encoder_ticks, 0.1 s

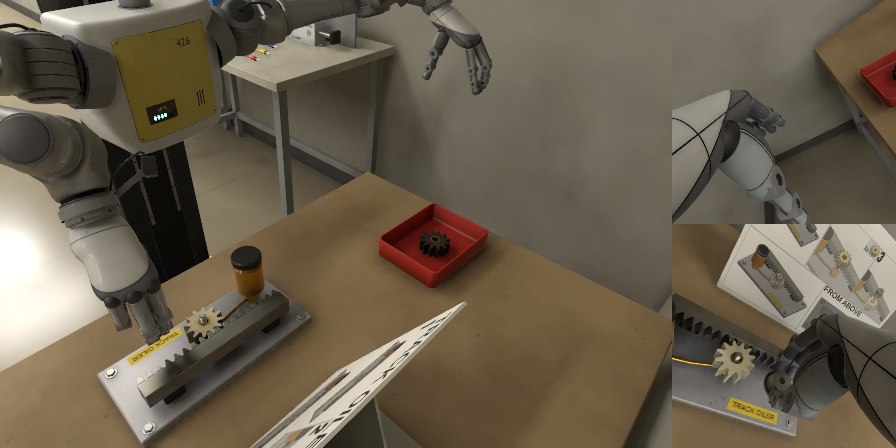R joints 113 93 -118 118 -111 55 -107, 547 -382 87, -1 0 -100, 95 -30 -1, 19, tips 16 32 134, 26 69 135, 7 68 135, -11 44 64. L joints 58 84 -37 123 74 -80 54, 607 364 212, 0 0 -100, -100 0 0, 104, tips 9 10 133, 25 -112 135, 7 -113 135, -11 -113 131. Torso joints 621. Base. Camera 967 -545 542, -47 64 -61, 80 60 1
3330,3101,710,3387,783,2670,825,19,16,32,134,26,69,135,7,68,135,-11,44,64,2710,3008,1631,3450,2888,1136,2662,104,9,10,133,25,-112,135,7,-113,135,-11,-113,131,621,0,0,2048

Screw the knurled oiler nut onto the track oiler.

3326,3090,704,3330,929,2521,502,4,17,48,129,24,60,133,6,61,132,-11,45,61,2710,3007,1630,3449,2886,1136,2662,104,9,10,133,25,-112,135,7,-113,135,-11,-113,131,621,0,0,2048
